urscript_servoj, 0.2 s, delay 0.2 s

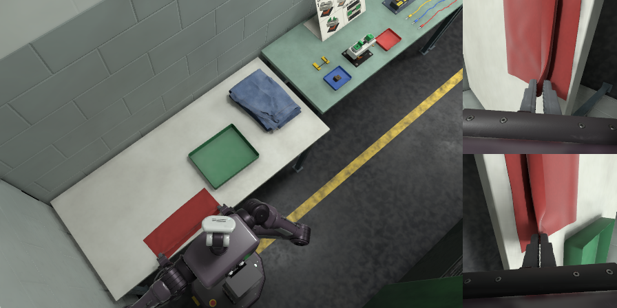R joints -50 27 -28 123 33 -23 -81, 280 -177 29, 70 1 -71, 71 1 70, 2. L joints 7 66 -100 121 64 -36 -45, 276 239 30, 71 0 -71, -71 -1 -71, 9. Torso joints 818. Base. Camera -140 115 2206, 27 -24 -93, -64 -77 1
servoj([-0.8813, 0.4732, -0.4959, 2.1440, 0.5818, -0.4075, -1.4111]) # right
rq_move(250) # right
servoj([0.1292, 1.1468, -1.7455, 2.1136, 1.1256, -0.6341, -0.7782]) # left
rq_move(233) # left
set_torso([0.818])
set_base([0.000, 0.000, 0.0000])

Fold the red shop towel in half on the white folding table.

servoj([-0.8871, 0.4732, -0.4988, 2.1296, 0.5828, -0.3875, -1.4049]) # right
rq_move(242) # right
servoj([0.1469, 1.1306, -1.7833, 2.0957, 1.1500, -0.6308, -0.7770]) # left
rq_move(241) # left
set_base([0.000, 0.000, 0.0001])
